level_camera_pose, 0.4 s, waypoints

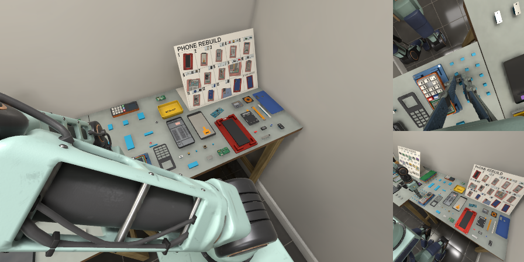R -266 632 261, 0 100 0, -95 0 -30, 18. Base. Camera 660, 0 78 62, 100 0 0
R434658315500600500405500470018 B500500500

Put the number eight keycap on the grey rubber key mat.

R434659315
